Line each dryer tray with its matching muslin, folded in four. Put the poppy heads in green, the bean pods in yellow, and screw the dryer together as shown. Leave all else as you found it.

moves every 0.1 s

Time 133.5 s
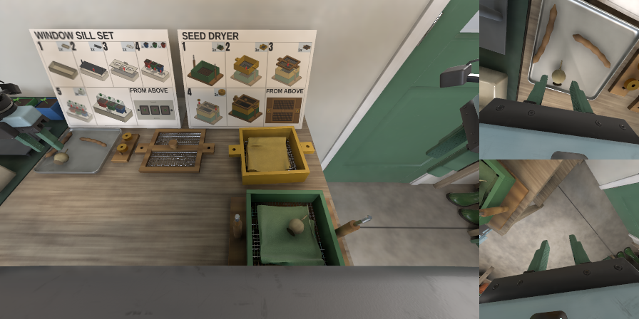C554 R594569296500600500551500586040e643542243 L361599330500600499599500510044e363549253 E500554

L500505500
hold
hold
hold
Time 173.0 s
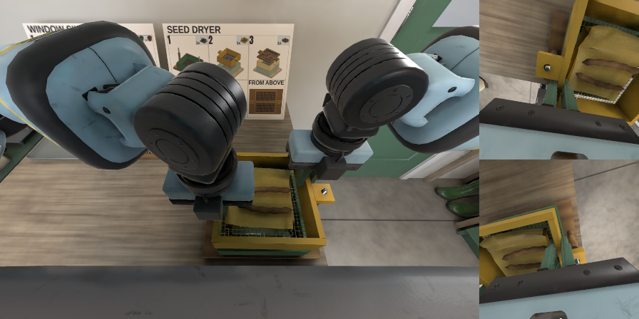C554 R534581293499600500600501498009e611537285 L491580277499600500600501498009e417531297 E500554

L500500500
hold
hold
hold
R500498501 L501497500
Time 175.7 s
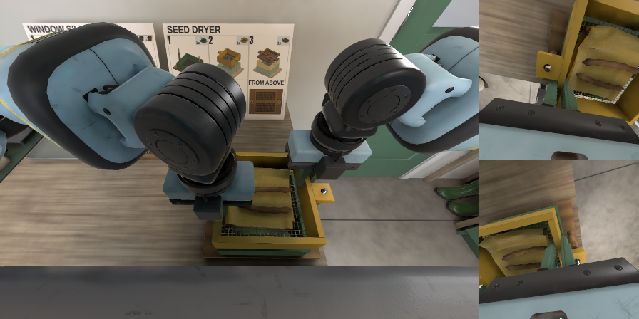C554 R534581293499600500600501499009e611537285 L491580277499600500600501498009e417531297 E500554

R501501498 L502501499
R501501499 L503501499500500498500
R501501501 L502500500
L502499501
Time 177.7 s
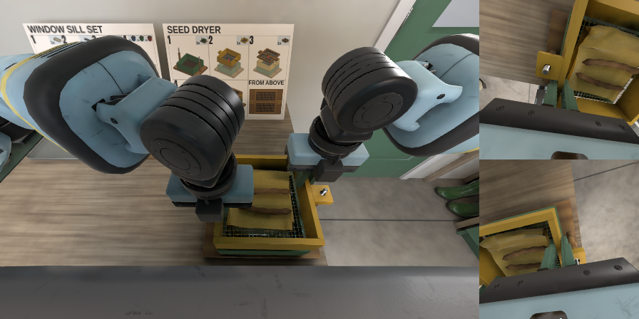C554 R535584293500600500600500498009e611539285 L491583277500600500600500498009e417533297 E500554

R499506500 L501505500
R500506500 L501505500
R500506499 L501504500
R500506499 L501504500
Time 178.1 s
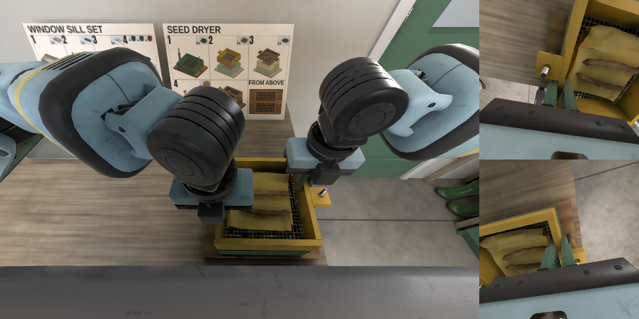C554 R535586293500600500600500498009e611540285 L491586277500600500600500498009e417535297 E500554

R499504500 L501503500
R499502500
hold
hold
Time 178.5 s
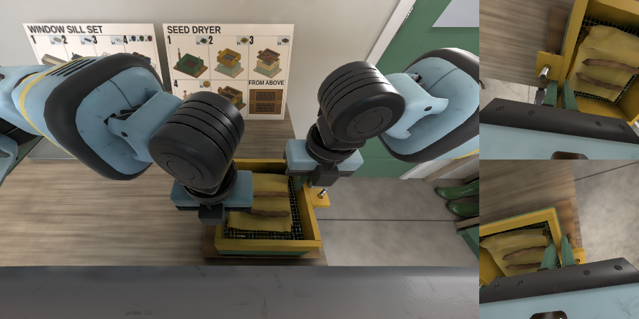C554 R535587293500600501600500498009e611540285 L491587277500600500600500498009e417535297 E500554

R499501500500500500517 L501500501500500500517
hold
hold
hold
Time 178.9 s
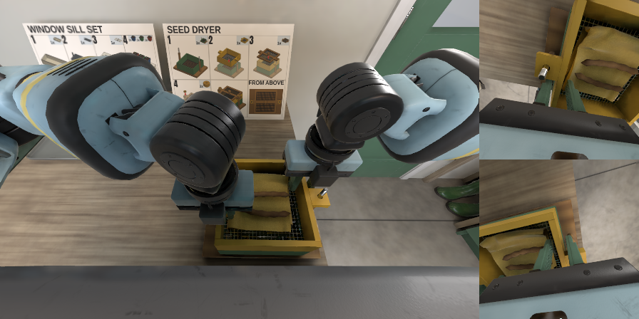C554 R534587293500600501600500498026e611541285 L491586277500600500600500498026e417535297 E500554

R500496500 L499496500
R500483501 L499483499
R500471501500500500516 L499471501500500500522
R505468501500499500500 L496465505
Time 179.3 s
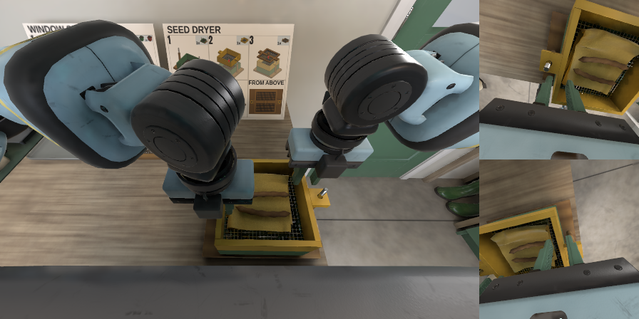C554 R535579293500600501600500499026e610537286 L491578278500600500600500498033e417532297 E500554

R510471502500495500500 L489468514
R516480503500489500500 L478480529
R521487504500484500500 L469492541
R525492505499481500500 L465498544500499500500
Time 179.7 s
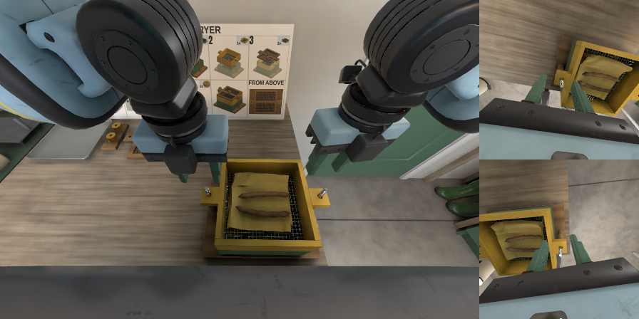C554 R542570295499600501599500517042e615534282 L481570291500600500600500499048e407529293 E500554

R527494505500481499500 L466499542
R527495505500481499500e520500482 L467499542e474503488
R527495505500481500500 L468498542e480502489
R527494505500481500500 L468497542e482503490
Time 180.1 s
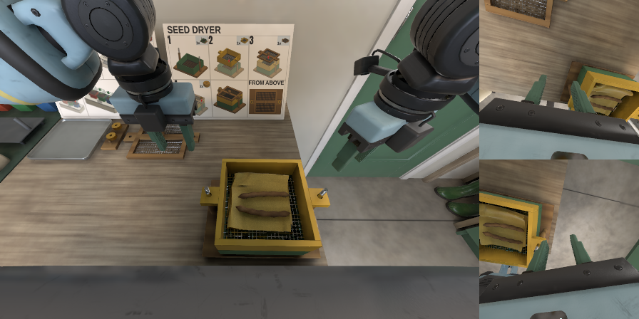C554 R554568297499600500590500544042e624534274 L466570309500600500600500499048e395531288 E500554

R527494505500481500500 L467498542e487502492
R527494505500481499500e516494480 L467499543e490502494
R527493505500481499500e515492480 L468499543501499501500e494501496
R528492505500481500500e514497481 L468499543e497500498
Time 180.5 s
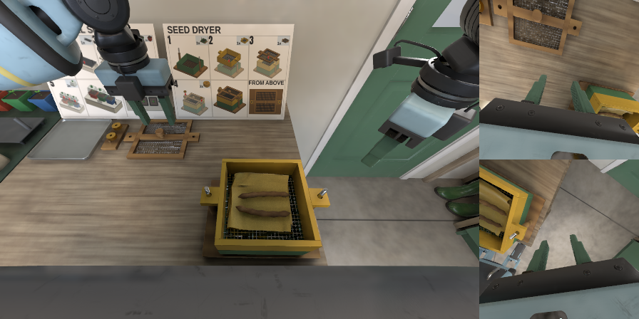C554 R566565299500600500574500568042e631533266 L452569328500600500600500500048e391533285 E500554

R528493505500482500500 L469499543
R527495504500482500500 L468501543
R523496504500484500500 L469505541
R515497503500489499500 L473513536501499500500
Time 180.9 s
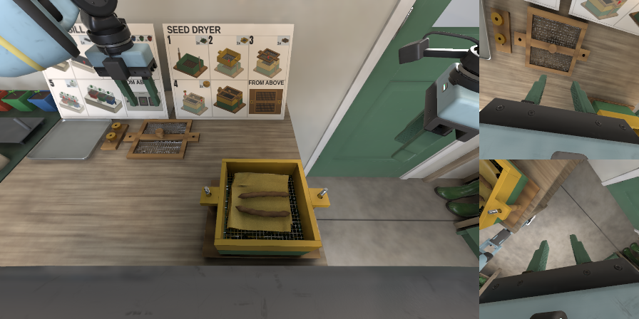C554 R576563301499600500555500584042e635534258 L438570345500600500600500500048e392533286 E500554

R508498502500494499500 L479521529
R503499501500497500500 L486527521
L492531513
L497533506e499511500
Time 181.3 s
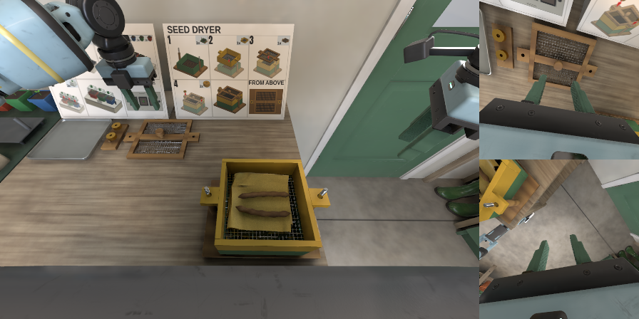C554 R578563301499600500551500586042e636534257 L432582353500600500600500501048e394538287 E500554

L499534502
L500533500
R500501500 L500533499
L499528499
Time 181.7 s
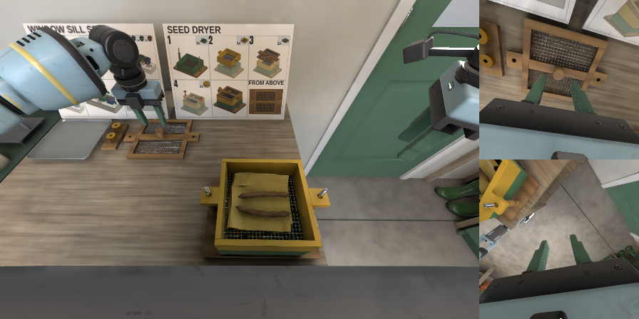C554 R578563301500600500551500586042e636534257 L432596353500600500600500501048e393544287 E500554

L499520500
L500510500
hold
hold
hold
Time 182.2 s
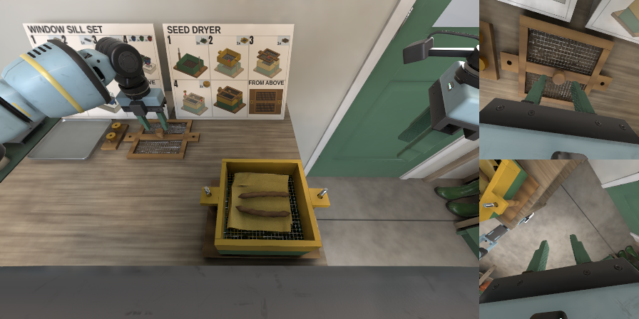C554 R578563301500600500551500586042e636534257 L432600353500600501600500501048e393546287 E500554

hold
L500510500499501500500
L501520501
L501523501
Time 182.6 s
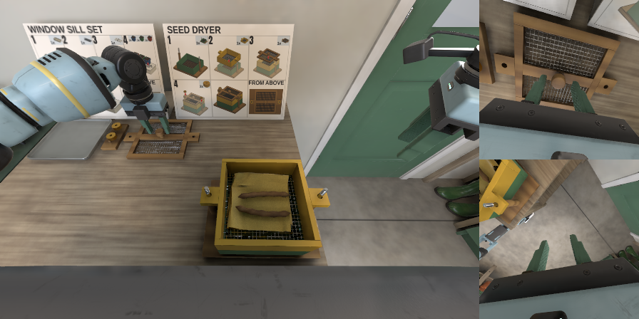C554 R578563301500600500551500586042e636534257 L432606354500600500600500500048e393548287 E500554

L500518501
L500510500
hold
L500501500
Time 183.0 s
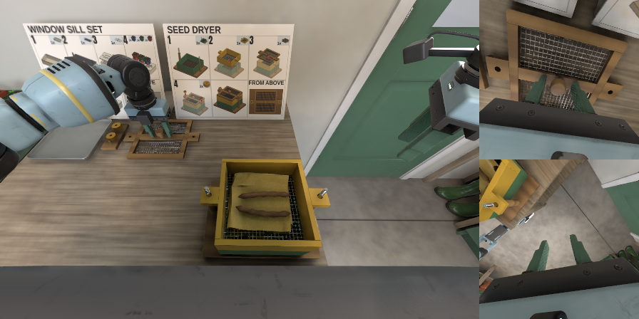C554 R578563301500600500551500586042e636534257 L432609354500600500600500500048e394551287 E500554

L500501500500500500460
L500500500500500500460
L500499500500500500461
hold
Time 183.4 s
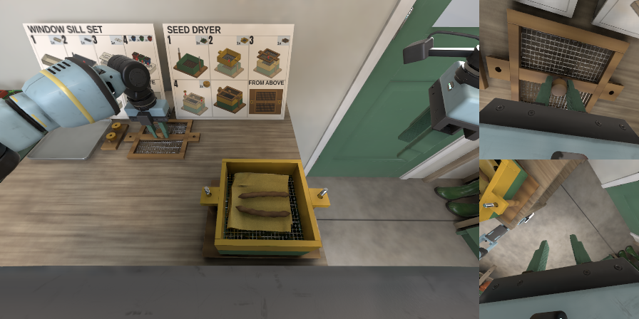C554 R578563301500600500551500586042e636534257 L432609354500600500600500500026e394551287 E500554

hold
hold
L500483500e498489500
L500467500e497483499
L503457498e498480500
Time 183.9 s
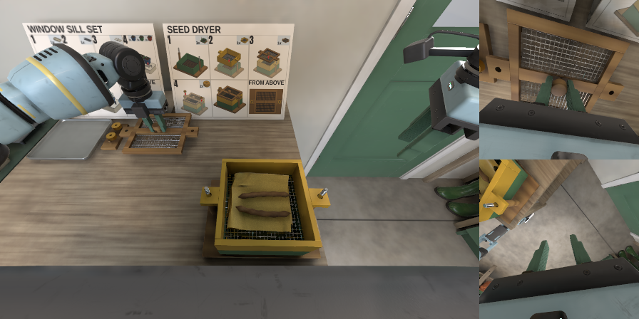C554 R578563301500600500551500586042e636534257 L433600354500600500600500500026e393547287 E500554

L506457495e499480500
L513455489e499481499
L520453484e500480499
L524453480e502479500
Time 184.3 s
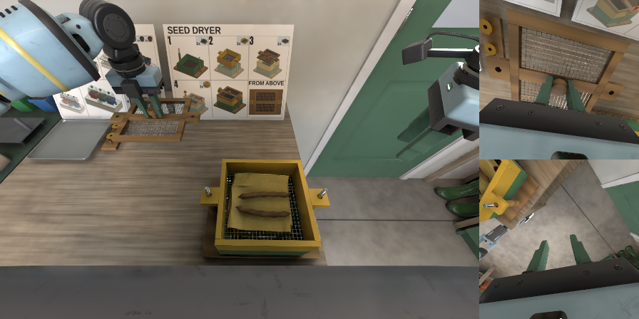C554 R578563301500600500551500586042e636534257 L439581348500600500600500500026e393539287 E500554

L527455477e504480501
L531461473e507483503
L535469470e507480502
Re500499501 L539478467e508477501
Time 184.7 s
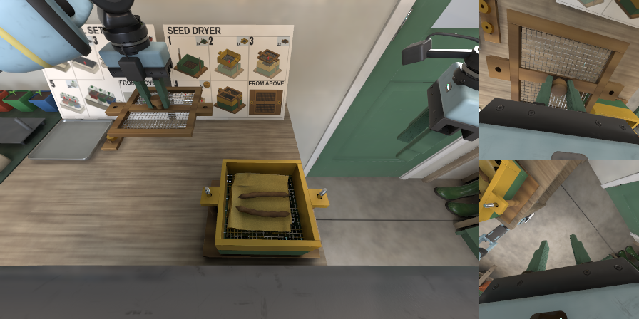C554 R578563301500600500551500586042e636535257 L453566336500600500600500500026e395531288 E500554

L542486464e511483503
L544492462
L544496463
L543499463500501500500
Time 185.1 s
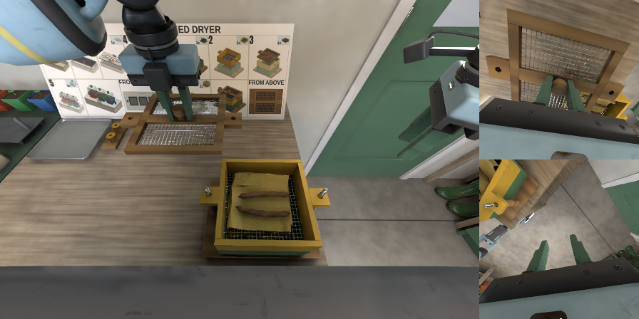C554 R578563301500600500551500586042e636534257 L471562320499600500600501500026e401525290 E500554

L543499463
L543499463e528491509
L544499464e530489508
L544498465
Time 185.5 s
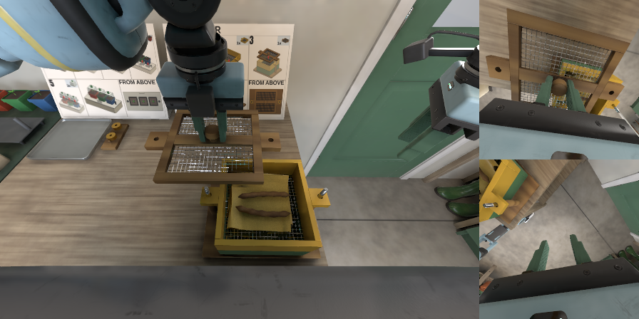C554 R578563301500600500551500586042e636534257 L490562304499600500600501499026e413521294 E500554

L544498465
L544498464
L542500464
L534503470
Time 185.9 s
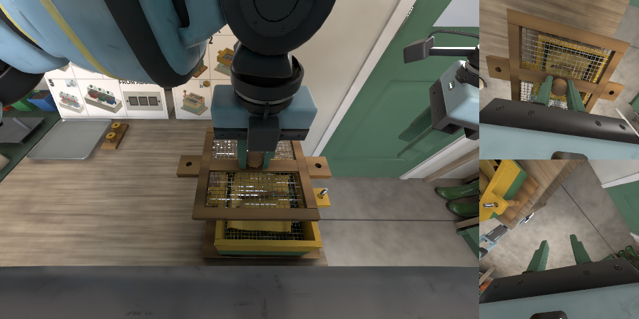C554 R578563301500600500551500586042e636534258 L508561289499600500600501499026e431518296 E500554

L523507479
L512513489
L504516496
L500510500
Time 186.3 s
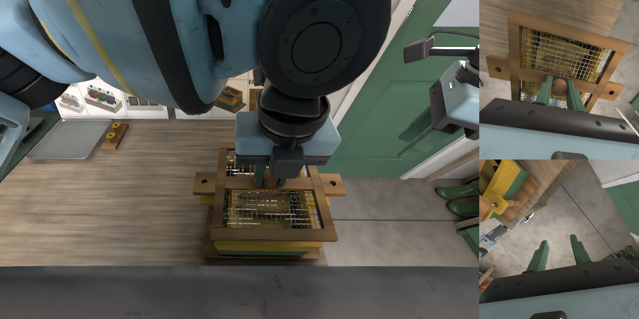C554 R578563301500600500551500586042e636534257 L513567285499600500600501499026e438519297 E500554

hold
hold
hold
L500500500
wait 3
L500501500
L500502499
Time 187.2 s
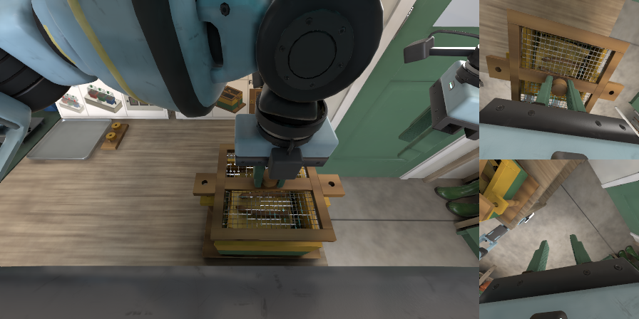C554 R578563301500600500551500586042e636534257 L513567285500600500600500499026e437520297 E500554

L500504499
L500505500
L500506500
L500506500
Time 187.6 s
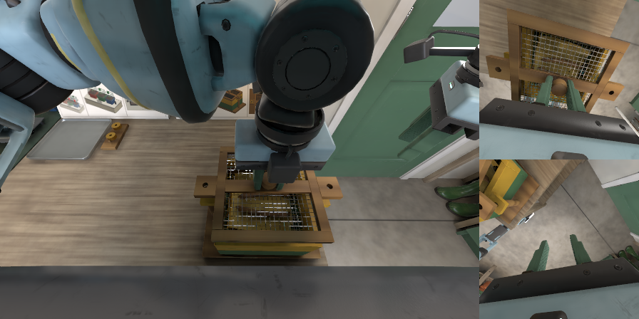C554 R578563301500600500551500586042e636534257 L513569285499600500600501499026e437521297 E500554

L500506500
L500505500
L500505500
L500505500e498499500
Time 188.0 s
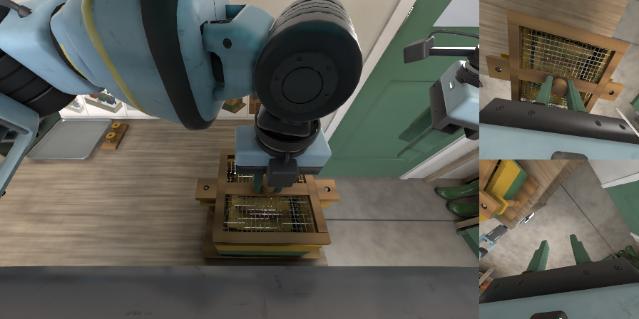C554 R578563301500600500551500586042e636534257 L513572285500600500600500499026e437523298 E500554

L500506500
L500505500
R500500500 L500506500
L500505500
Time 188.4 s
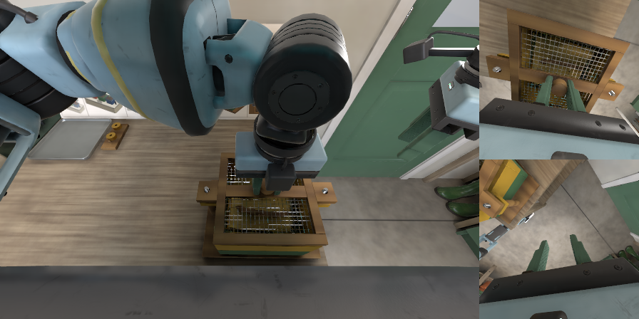C554 R578563301500600500551500586042e636534257 L513575285500600500600500499026e437523298 E500554

L500505500
L500505500
L500505500
L500503500
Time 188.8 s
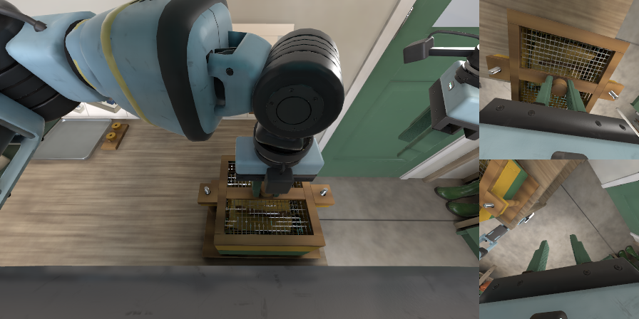C554 R578563301500600500551500586042e636534257 L513577285500600500600500499026e437524298 E500554

hold
hold
L500500500500500500521
hold
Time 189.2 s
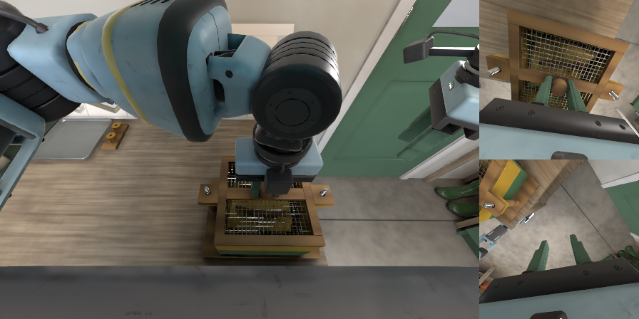C554 R578563301500600500551500586042e636534258 L513577285500600500600500499036e437525298 E500554

hold
hold
L500494500
L500479500
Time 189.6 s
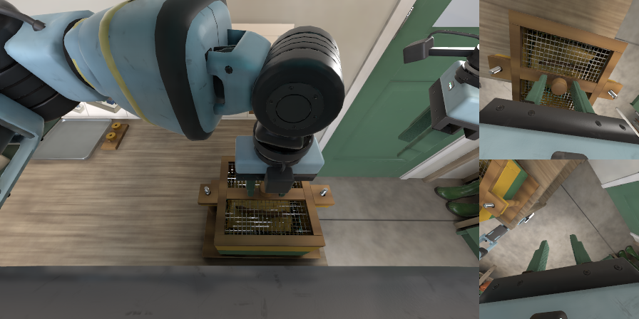C554 R578563301500600500551500586042e636534257 L513575285500600500600500499047e437524298 E500554

L499465500
L497457500
L488462506500500500496
L472475518502498501500
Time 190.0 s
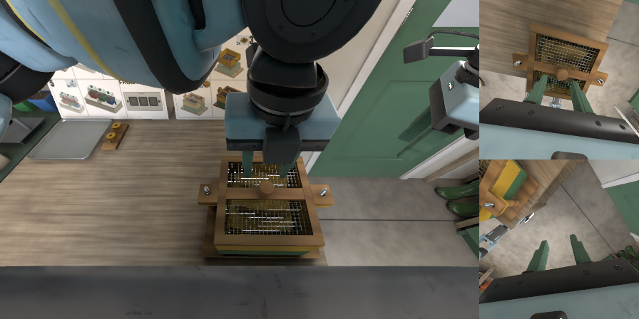C554 R578563301499600500551500586042e636534258 L509559287500600501600500499043e435517296 E500554

L459487528503496501500e459496495
L453495530503496501500e454499493
L453500529503496501500
L453500530503496501500
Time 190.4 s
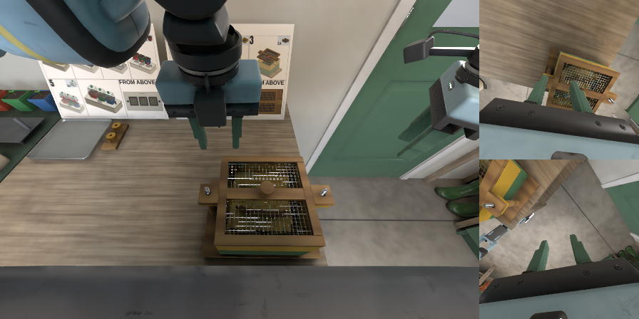C554 R578563301499600500551500586042e636534258 L489557300499600505600501506043e417516293 E500554

L454499530503497501500
L454498530503496502500
L454499530504496502500
L454500529504496501500
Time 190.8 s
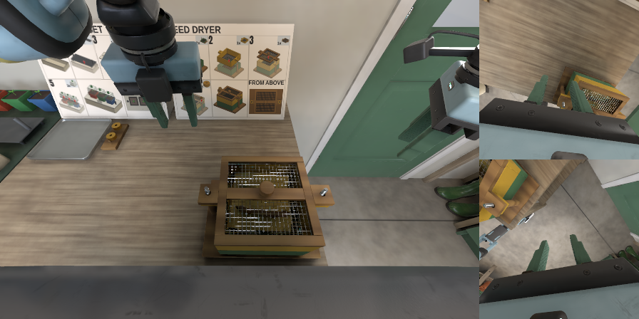C554 R578563301499600500551500586042e636534257 L469557313497599510599502511043e401520288 E500554

L453501530503496501500e468505483
L453501529503496501500
L454499529504497501500
L453499529504497501500
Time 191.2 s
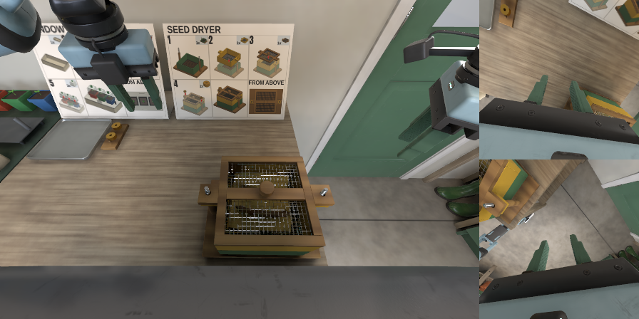C554 R578563301499600500551500586042e636534257 L449557325495599515599502516043e388523281 E500554

L453499528503496501500
L454498528503496501500
L454498529504496501500e486503488
L454498529504496500500e487502488
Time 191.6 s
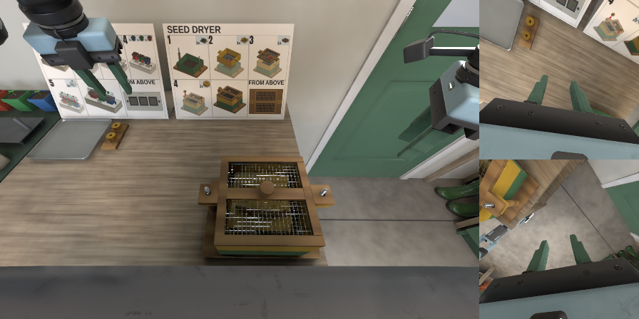C554 R578563301499600500551500586042e636534257 L429556337493598519597502522043e381525276 E500554

L453498529504496500500e490500490
L453499529504497501500
L453499531504497501500
L455500531503496500500
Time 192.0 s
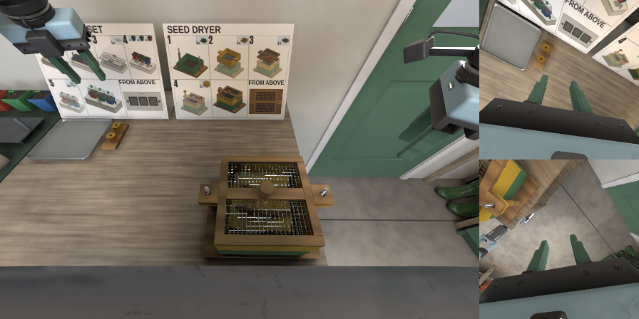C554 R578563301500600500551500586042e636534258 L408556350492597523596501527043e378526273 E500554

L457504530504496500500
L460512527505496501500
L466520522504497501500
L478525515
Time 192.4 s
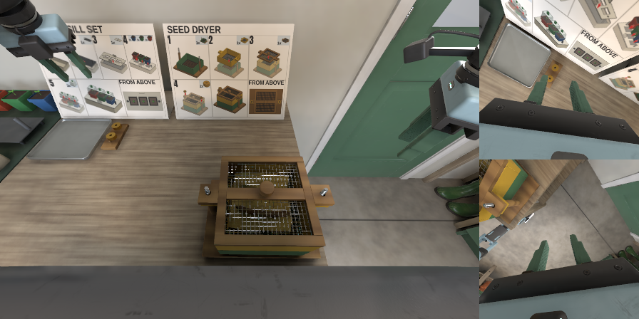C554 R578563301500600500551500586042e636534258 L392562361491596527595500532043e378529274 E500554

L488529510e498510501
L495532506e497509498
L498534502
L500534500
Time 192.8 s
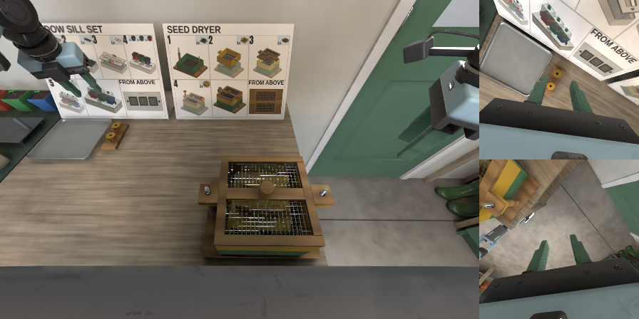C554 R578563301500600500551500586042e636534258 L389576363490596527595500532043e377534274 E500554

L500534500
L501533500
L502534499
L502534499
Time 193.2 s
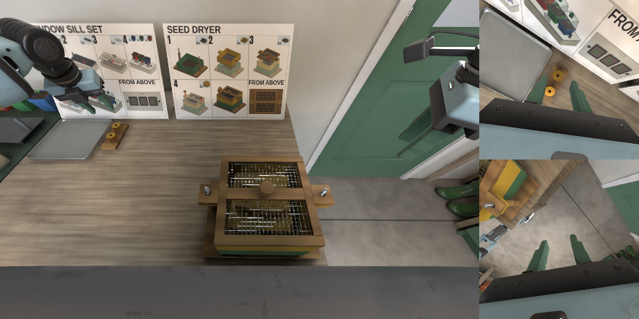C554 R578563301500600500551500586042e636534257 L390590362490596527595500532043e376540273 E500554

L501531500
L500525500
L500515501
L500507500
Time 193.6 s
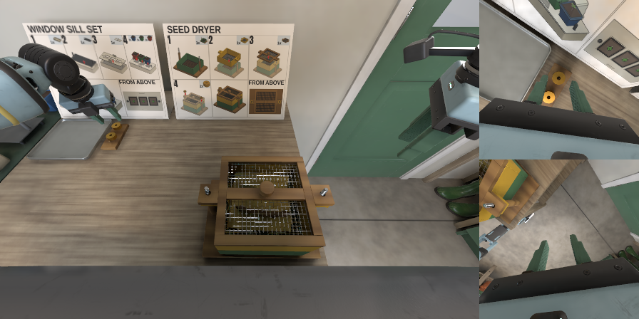C554 R578563301500600500551500586042e636534257 L390600363490596527595500532043e376545273 E500554

L500501500
hold
hold
hold
L500507502e502499503
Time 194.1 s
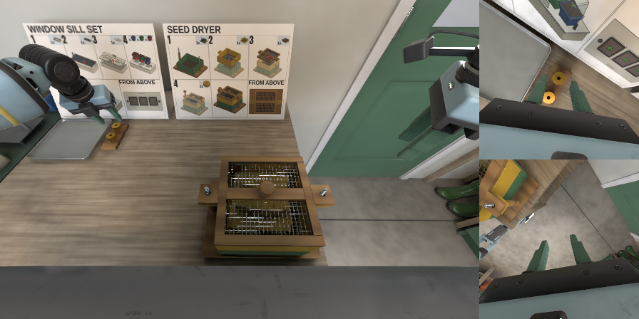C554 R578563301500600500551500586042e636534258 L390600363491596528595500532043e376545273 E500554

L499515503
L499517502
L499514501
L500513500
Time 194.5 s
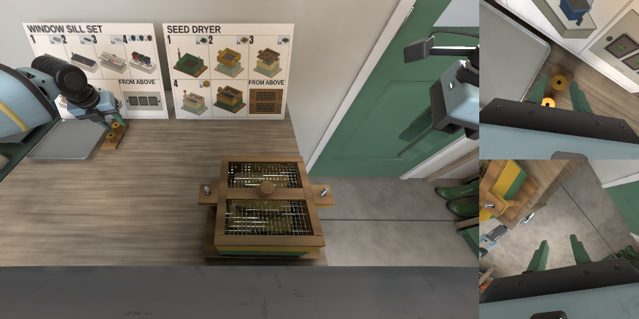C554 R578562301500600500551500586042e636534257 L390606364491596528595500532043e377546274 E500554

L500511500
L500507500
hold
hold
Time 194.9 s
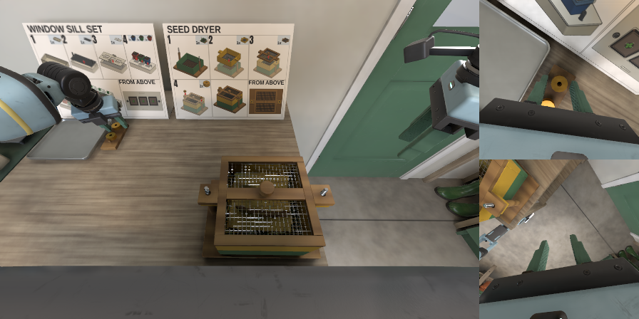C554 R578562301500600500551500586042e636534258 L390609364490596528595500532043e377548274 E500554

L500500500500499500460
L499500500500499500460
L500500500500500500466
hold
L500500500
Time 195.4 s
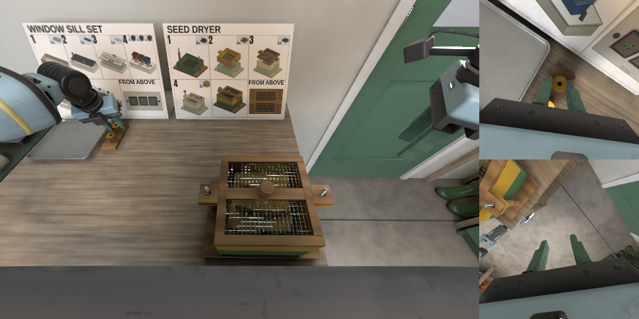C554 R578562301500600500551500586042e636534258 L390609364490596528595500533027e377548274 E500554

hold
hold
L500485500
L500469500
L500453499
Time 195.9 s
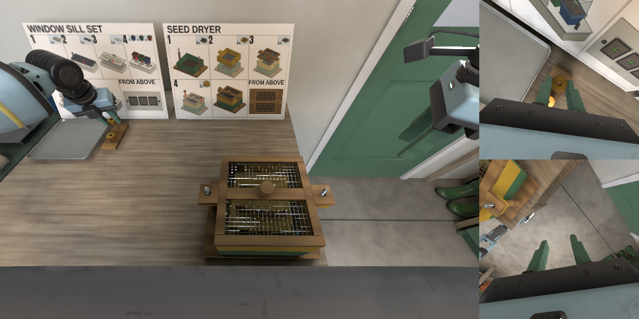C554 R578562301500600500551500586042e636534257 L390600363490596528595500533027e377546273 E500554

L500444498e498476498
L500438500e502473502
L503439499e504475503
L516447493499504500500e503478501
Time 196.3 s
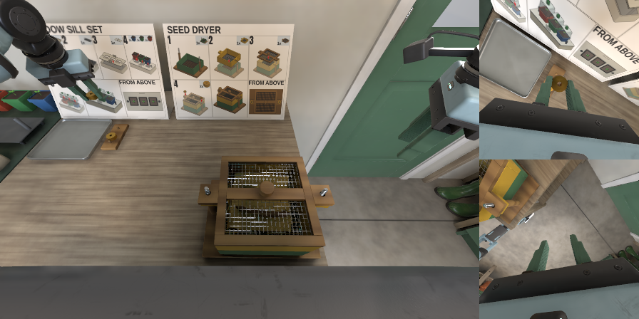C554 R578563301500600500551500586042e636534257 L391575363491596528595500532027e377535274 E500554

L529458486498509501500
L539475481497513501500
L546491477496515500500
L548499475497516500500
